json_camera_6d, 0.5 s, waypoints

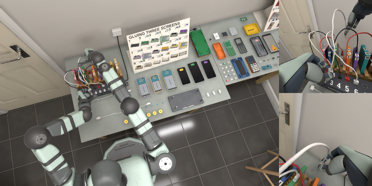R -320 -203 1107, -40 33 86, -27 -93 23, 1, tips 13 30 105, 14 49 105, 6 38 53, -8 36 47. L -311 -11 1120, 28 -31 91, 87 47 -11, 5, tips 13 -27 104, 14 -50 105, 6 -38 53, -8 -36 47. Base. Camera 1253, 2 -26 -96
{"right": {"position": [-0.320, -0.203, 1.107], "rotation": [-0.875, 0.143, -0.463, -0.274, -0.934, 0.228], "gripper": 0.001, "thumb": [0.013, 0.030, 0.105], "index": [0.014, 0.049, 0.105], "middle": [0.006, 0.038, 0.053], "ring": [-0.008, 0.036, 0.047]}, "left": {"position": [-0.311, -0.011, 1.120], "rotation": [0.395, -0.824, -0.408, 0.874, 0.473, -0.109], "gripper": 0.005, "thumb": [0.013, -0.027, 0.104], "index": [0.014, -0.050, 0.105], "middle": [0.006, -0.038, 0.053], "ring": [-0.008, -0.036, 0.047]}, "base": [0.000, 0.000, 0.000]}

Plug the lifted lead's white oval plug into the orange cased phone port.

{"right": {"position": [-0.318, -0.198, 1.120], "rotation": [-0.874, 0.143, -0.465, -0.273, -0.936, 0.224], "gripper": 0.000, "thumb": [0.014, 0.038, 0.102], "index": [0.014, 0.042, 0.103], "middle": [0.006, 0.038, 0.053], "ring": [-0.008, 0.037, 0.047]}, "left": {"position": [-0.312, -0.006, 1.127], "rotation": [0.399, -0.825, -0.401, 0.872, 0.476, -0.112], "gripper": 0.000, "thumb": [0.013, -0.036, 0.102], "index": [0.015, -0.041, 0.102], "middle": [0.006, -0.037, 0.053], "ring": [-0.008, -0.035, 0.047]}, "base": [0.000, 0.000, 0.000]}
